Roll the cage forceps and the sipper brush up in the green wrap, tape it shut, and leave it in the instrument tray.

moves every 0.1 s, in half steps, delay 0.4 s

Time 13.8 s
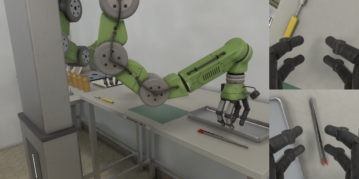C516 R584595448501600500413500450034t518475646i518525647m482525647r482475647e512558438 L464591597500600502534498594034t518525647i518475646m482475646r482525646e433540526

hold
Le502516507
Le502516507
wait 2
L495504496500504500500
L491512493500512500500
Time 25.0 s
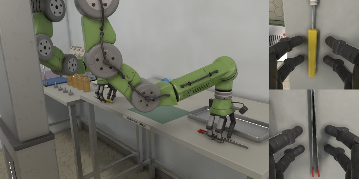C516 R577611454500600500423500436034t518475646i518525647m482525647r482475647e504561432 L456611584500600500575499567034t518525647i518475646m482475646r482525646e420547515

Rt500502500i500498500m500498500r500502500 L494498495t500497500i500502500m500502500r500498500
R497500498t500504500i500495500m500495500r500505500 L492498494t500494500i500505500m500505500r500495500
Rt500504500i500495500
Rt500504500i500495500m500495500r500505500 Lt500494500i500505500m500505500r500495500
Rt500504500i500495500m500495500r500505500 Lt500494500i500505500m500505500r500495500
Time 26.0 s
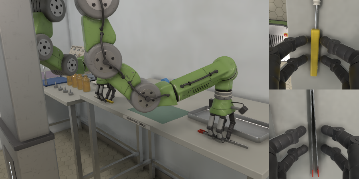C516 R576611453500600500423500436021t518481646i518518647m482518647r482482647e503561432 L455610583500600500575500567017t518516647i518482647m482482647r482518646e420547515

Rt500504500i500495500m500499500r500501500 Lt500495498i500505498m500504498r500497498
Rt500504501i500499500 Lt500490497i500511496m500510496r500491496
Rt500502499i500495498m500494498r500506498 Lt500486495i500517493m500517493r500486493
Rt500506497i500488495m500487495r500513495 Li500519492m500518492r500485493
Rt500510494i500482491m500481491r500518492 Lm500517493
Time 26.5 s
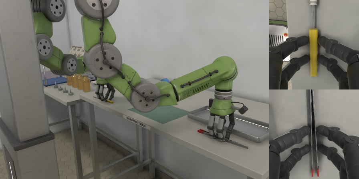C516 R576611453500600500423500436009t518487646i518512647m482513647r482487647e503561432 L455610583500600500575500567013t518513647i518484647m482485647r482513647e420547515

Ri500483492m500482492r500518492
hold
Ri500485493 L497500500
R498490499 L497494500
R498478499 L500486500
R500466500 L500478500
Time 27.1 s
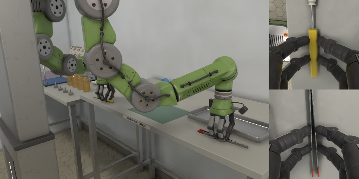C516 R576611454500600500423500436005t518488646i518509646m482511646r482488646e503561432 L455610583500600500575500567009t518511647i518485646m482487646r482513646e420547515

R500460500 L500476500
R498460499 L497474500
R498462499 L497474500
R498470499 L497478500
hold
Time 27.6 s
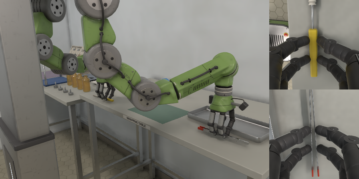C516 R577607453500600500423500436005t518488646i518509646m482511646r482488646e504560432 L455608584500600500574500567009t518511647i518485646m482487646r482513646e420547515

hold
hold
L500498500
hold
R500498500
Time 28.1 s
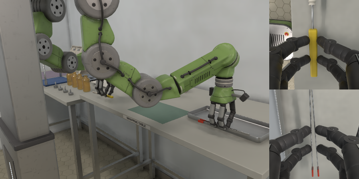C516 R576600453500600500423500436005t518488646i518509646m482511646r482488646e505557433 L455603584500600500575500567009t518511647i518485646m482487646r482513646e420545515

hold
hold
hold
R480498522 L510498497
R464498546 L521496496
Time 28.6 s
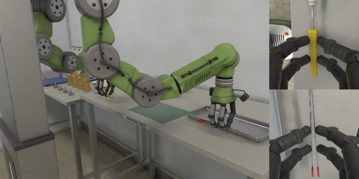C516 R577600454500600499423500436005t518488646i518509646m482511646r482488646e505557433 L455603584500600500575500567009t518511647i518485646m482487646r482513646e420545515

R457496561 L525494497500502500500
R460496560503502500500 L522494497
R460498560 L522494497
R461498559 L524494496501502498500
R460498557 L525494494
R461498556 L525494497
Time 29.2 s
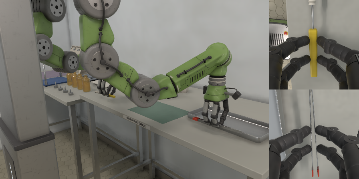C516 R571600461500600499423500436005t518488646i518509646m482511646r482488646e502558435 L459603583500600500575500566009t518511647i518485646m482487646r482513646e421544516

R461498559500502500500 L525494497
R465498561 L522496497
R465498561 L522496497500502500500
R464498558 L524496499
R463496560 L524496499
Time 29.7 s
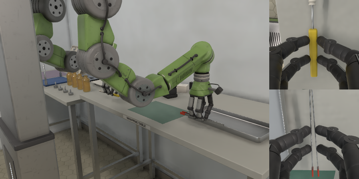C516 R562599477500600500423500437005t518488646i518509646m482511646r482488646e498559438 L465601583500600501576499565009t518511647i518485646m482487646r482513646e423544518

R462498562 L524496499501502498500
R462496564502502501500 L524498496
R462498567 L524498496
R462500572 L521498496500502500500
R459502575 L521498496
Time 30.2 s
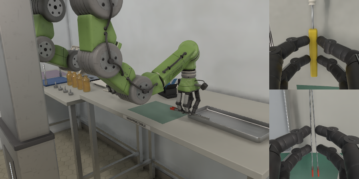C516 R553599493500600500422500437005t518488646i518509646m482511646r482488646e497559444 L472601583500600501576500565009t518511647i518485646m482487646r482513646e426544520

R459504577 L521498496
R460504580503502500500 L522498495
R462504577 L521498496500502500500
R464504571 L521498496
R470504563 L522498497501502498500
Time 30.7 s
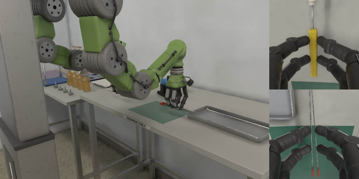C516 R543600511500600500421500438005t518488646i518509646m482511646r482488646e497557453 L478601582500600501577499563009t518511647i518485646m482487646r482513646e429543522

R475504551 L524498496501502498500
R480506538 L522498497
R485508526 L524498496500502500500
R489510517 L522496495
R493510509 L521496496500502500500
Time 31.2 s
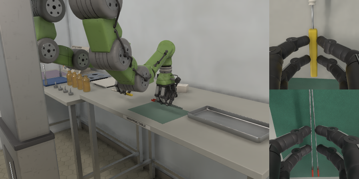C516 R534601531500600500421500439005t518488646i518509646m482511646r482488646e497554465 L484601582500600501578499563009t518511647i518485646m482487646r482513646e432543524

R496512505 L521498496500502500500
R498514503 L522498495500504500500
R496518502 L522498495
R497518498 L518498496501502498500
R498512496 L511498496
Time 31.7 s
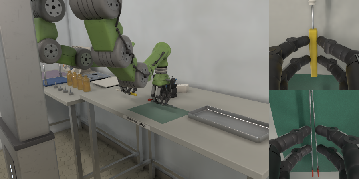C516 R531604538500600500421500439005t518488646i518509646m482511646r482488646e496552470 L490601582500600501579499561009t518511647i518485646m482487646r482513646e437542526

hold
R500498497
hold
hold
hold
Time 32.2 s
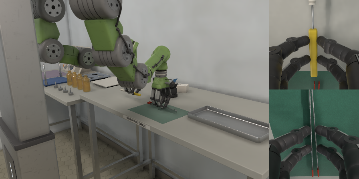C516 R530608539500600501421500439005t518488646i518509646m482511646r482488646e496553469 L495601581500600501580499560009t518511647i518485646m482487646r482513646e439542527

hold
R501498496
hold
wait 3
R500500497
R500502497
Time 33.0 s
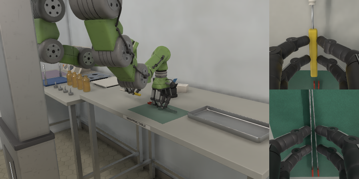C516 R530608539500600501421500439005t518488646i518509646m482511646r482488646e496553469 L495600581501600501580499560009t518511647i518485646m482487646r482513646e439542527

R500504497
hold
R498502499
R498502499
R498504499
R498504499
hold
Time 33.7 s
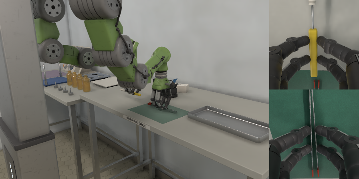C516 R530609539500600501421500439005t518488646i518509646m482511646r482488646e496553469 L495601581501600501580499560009t518511647i518485646m482487646r482513646e439542527

R498502496
R500502497
R500504497
R500504497
R500498497
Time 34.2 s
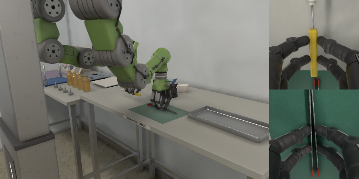C516 R530611539500600501421500439005t518488646i518509646m482511646r482488646e496553469 L495601581501600501580499560009t518511647i518485646m482487646r482513646e439542527

hold
hold
hold
hold
hold
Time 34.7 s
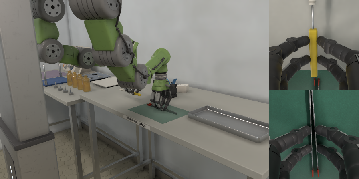C516 R530611539500600501421500439005t518488646i518509646m482511646r482488646e496553469 L495600581501600501580499560009t518511647i518485646m482487646r482513646e439542527

Ri500484493
Rt500507497i500489494m500487494r500513494
Rt500500499i500499498m500498498r500503498
Rt500493501i500509500m500507500r500494500
Rt500492501i500510501m500509500r500492500
Rt500493501i500510501m500509500r500492500
Rt500497500i500505500m500504500r500496500
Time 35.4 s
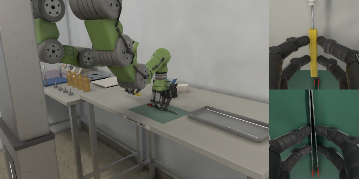C516 R530611539500600501421500439006t518488646i518510646m482511646r482488646e496553469 L495600581501600501580499560009t518511647i518485646m482487646r482513646e439542527

Ri500502500
hold
Rm500501500
R498496496t500504499i500495499m500495499r500505499
R499492494t500506499i500492498m500492498r500508498
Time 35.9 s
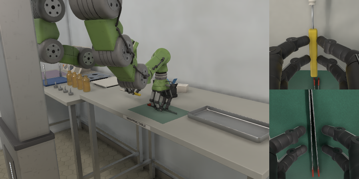C516 R530611539500600501421500439024t518480646i518520646m482520646r482480646e496553469 L495601581501600501580499560009t518511647i518485646m482487646r482513646e439542527

R501486496t500500501i500500501m500500501r500500501
R504478495t500497501i500503501m500503501r500497501
R504472495
R505472491 L503498492
R503474490i500501500 L508498486
R508478483 L520500475
R515482474 L527500465
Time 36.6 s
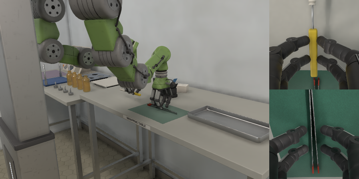C516 R531607538500600501421501439022t518480647i518519646m482519646r482481646e496553469 L495601581501600501580499560009t518511647i518485646m482487646r482513646e439542527

R526486457 L537498456
R536484444 L544498448500502500500
R544488431 L553498440
R553490422 L558500436
R557492415497502500500 L562500431
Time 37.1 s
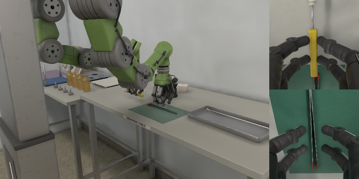C516 R533602534500600501421501439023t518480647i518520647m482520646r482480647e497553467 L499601576501600501580499560009t518511647i518485646m482487646r482513646e440542525

R560490415 L563502430
R558492416 L564500428498502499500
R559492419 L563498430
R553494427 L559498435
R545494436 L554498441
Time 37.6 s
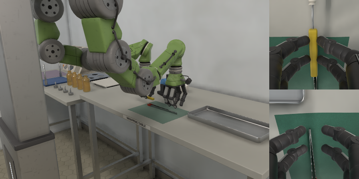C516 R546600516500600501420500439024t518480647i518520647m482520646r482480647e499556458 L514601560500600501581499559009t518511647i518485646m482487646r482513646e446543521

R532494454 L548498449501502498500
R520494468 L540500455
R508496483 L531500464
L522500472498500499500
L515502481
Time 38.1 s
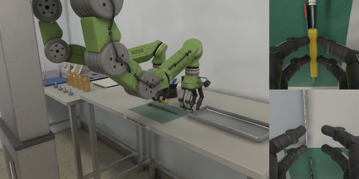C516 R560598496500600501420500440024t518480647i518520647m482520646r482480647e503556448 L530601543500600501581499558009t518511647i518485646m482487646r482513646e457541517

L510504487
L507506491
R498498499 L506508492
L503510492
L502512494
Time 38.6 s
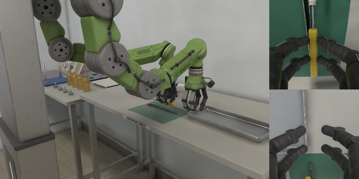C516 R562598494500600500420500440024t518480647i518520647m482520646r482480647e504556448 L537602536500600501582499558009t518511647i518485646m482487646r482513646e462540515

L501512496
L500514497
L498510499
hold
hold
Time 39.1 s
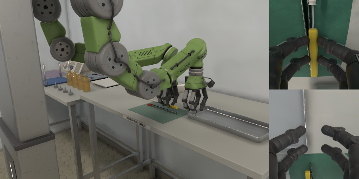C516 R562598494500600500420500440024t518480647i518520647m482520646r482480647e504556448 L538605534500600501582499558009t518511647i518485646m482487646r482513646e463541514

hold
hold
hold
R496498502 L496498502
hold
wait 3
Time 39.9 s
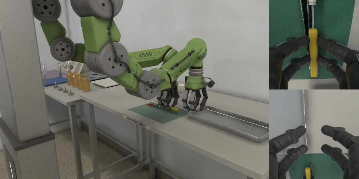C516 R562598494500600500420500440024t518480647i518520647m482520646r482480647e504556448 L538607534500600501582499558009t518511647i518485646m482487646r482513646e463541514

L497502500
L497504500
L498504499
L500502500
L500502500
L497502500
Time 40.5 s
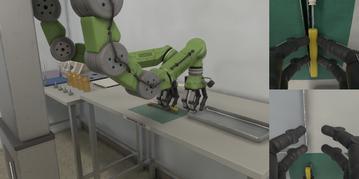C516 R562598495500600500420500440024t518480647i518520647m482520646r482480647e503556448 L538607535500600501582499558009t518511647i518485646m482487646r482513646e463541514

L497504500
L497498500
hold
hold
hold
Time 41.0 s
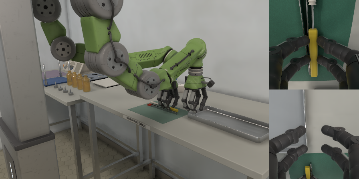C516 R562598495500600500420500440024t518480647i518520647m482520646r482480647e503556448 L539608535500600501582499558009t518511647i518485646m482487646r482513646e463542514

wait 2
Rt500501500m500499500 L497498498t500489495i500515494m500514495r500488495
Lt500495498i500507498m500506498r500495498
Lt500501500i500499500m500499500r500501500
L497498500t500501500r500501500
Lt500502500i500498500m500498500r500501500
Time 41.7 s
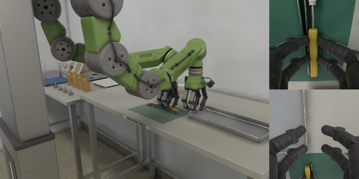C516 R562598495500600500420500440024t518480647i518520647m482520646r482480647e503556448 L538608535500600501582499558009t518511647i518486646m482487646r482513646e463542515

Lt500502500i500498500m500498500r500502500
Lt500505500i500496500m500496500r500504500
Lt500506500i500495500m500495500r500505500
Lr500503500
Lm500499500
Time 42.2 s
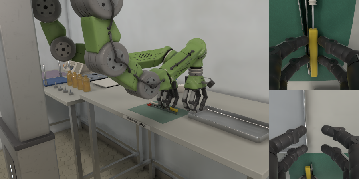C516 R562598495500600500420500440023t518481647i518520647m482519646r482480647e503556448 L538608534500600501582499558013t519513647i518484647m482485646r482515646e463542514

hold
hold
Li500501500
L497494500i500502500
L497488500
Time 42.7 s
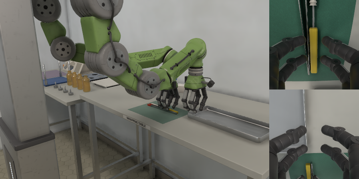C516 R562598495500600500420500440023t518481647i518520647m482519646r482480647e503556448 L538608534500600501582499558025t518520647i518479647m482480646r482519646e463542514

L497482500i500502500
L497478500
L496478502
L495480503
R496498502 L492486504
R493498505 L489488504
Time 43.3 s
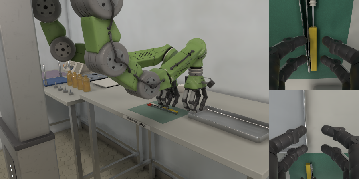C516 R562598495500600500420500440023t518481647i518520647m482519646r482480647e503556448 L538605535501600501582499558023t518520647i518481647m482481646r482519646e463541514

R487500513 L485490506
R481500518 L483492509
R476500524 L479492514
R472502529 L474492517500498500500
R467502535 L468492518
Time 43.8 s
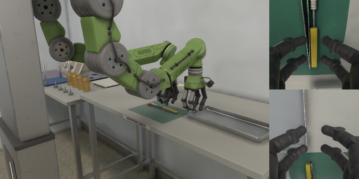C516 R561598496500600500420500439023t518481647i518520647m482519646r482480647e503556448 L537601536501600501582499558023t518520647i518481647m482481646r482519646e462540515

R462500539 L465494518500498500500
R458500541 L461496520500498500500
R455500544 L459496523500496500500
R454502548 L456496524
R455504551 L456496524499496502500
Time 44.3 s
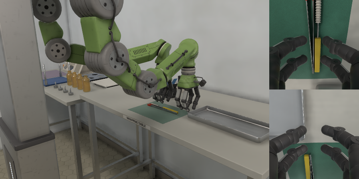C516 R554598504500600500420500439023t518481647i518520647m482519646r482480647e501556451 L530600540501600501581499559023t518520647i518481647m482481646r482519646e456542515

R467504535 L469498516
R484502513
L496500499
hold
hold
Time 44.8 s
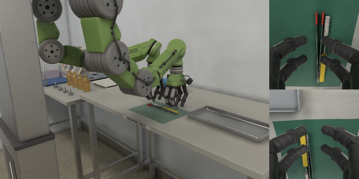C516 R544600515500600500420500439023t518481647i518520647m482519646r482480647e498556456 L521599546501600500579499561023t518520647i518481647m482481646r482519646e450543516

hold
B502501500
B511504500
R499498502500498500500 B523508500
B534512500
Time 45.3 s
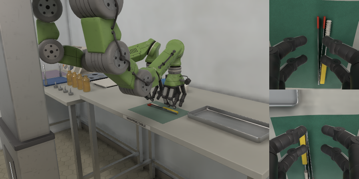C516 R543600516500600500420500440023t518481647i518520647m482519646r482480647e498556456 L520599546500600500579499561023t518520647i518481647m482481646r482519646e449544516

B538514500
R504506508 B535513500
B525509500
R492494491
hold
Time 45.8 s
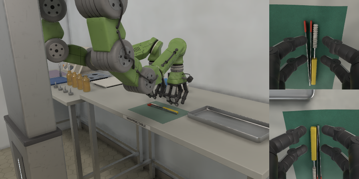C516 R548599524500600501421500439023t518481647i518520647m482519646r482480647e503556464 L525599554501600501579499561023t518520647i518481647m482481646r482519646e454543523

hold
hold
hold
hold
L505504509
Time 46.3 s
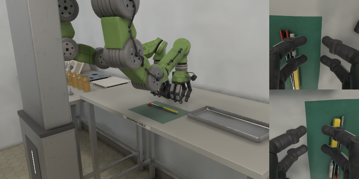C516 R553599532500600500421500439023t518481647i518520647m482519646r482480647e508556472 L530599562501600500579499561023t518520647i518481647m482481646r482519646e458544532

hold
hold
hold
R497498495t500499500m500501500 L497498495
R500506500 L501506498i500499500m500499500r500501500
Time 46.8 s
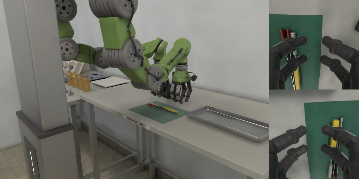C516 R554600533500600500421499439023t518481647i518520647m482519646r482480647e508556473 L531600563500600500579500561023t518520647i518481647m482481646r482519646e459543533

R500512503 L500512500
R497518500 L500518497
R494520498 L498520493
R491520495 L499520492
R491518495 L497520490
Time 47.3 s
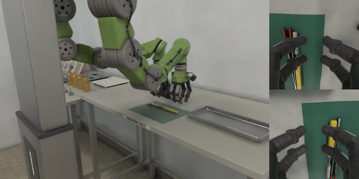C516 R553600532500600500421500439023t518480647i518520647m482520646r482480647e508556472 L530600562501600500579499561023t518520647i518481647m482480646r482519646e459544533

R494518498 L498522493501500498500
R496518499 L498522493
R496518499 L498520493
R496514499501500498500 L498514496
L498508496
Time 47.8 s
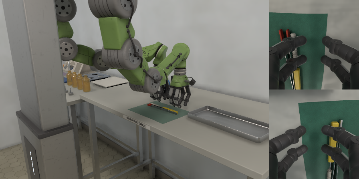C516 R552606532500600500421500439023t518480647i518520647m482520646r482480647e507558471 L530606561501600500579499561023t518520647i518480647m482480646r482520646e458546532

hold
R498498499 L498498499
hold
hold
hold
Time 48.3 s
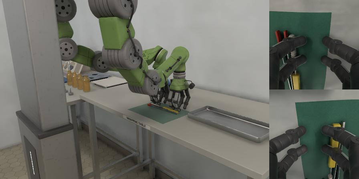C516 R552609532500600500421501439023t518480647i518520647m482520646r482480647e506560470 L530610560501600501579499561023t518520647i518480647m482480646r482520646e458548531

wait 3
R500502500 L498502499
R500506503 L500506500
R500510503 L500510500
R499510502 L498510499
R497508500 L497508498
R498506499
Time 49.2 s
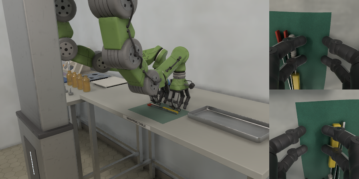C516 R552610532501600500421501439023t518480647i518520647m482520646r482480647e506560471 L530610560501600501579499561023t518520647i518480647m482480646r482520646e458548531

hold
R498504499 L498506499t500501499
Lm500500501
Ri500501501m500501501 L498504499t500501500
Li500499501
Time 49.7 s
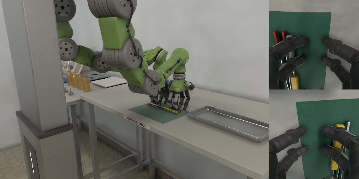C516 R552611533501600501421501439023t518480647i518519646m482519646r482480646e506560471 L531611560501600501579498561023t519519647i518480646m482480646r482520646e458548531

Rr500499501 Lt500498499i500503499m500503499r500497499
Lt500495499i500508498m500508498r500492498
R498504499 Li500506498m500506498r500493498
Rr500499500 L497502500r500496499
Li500501500m500501500r500499500
Lt500501501i500499501m500499501r500501501
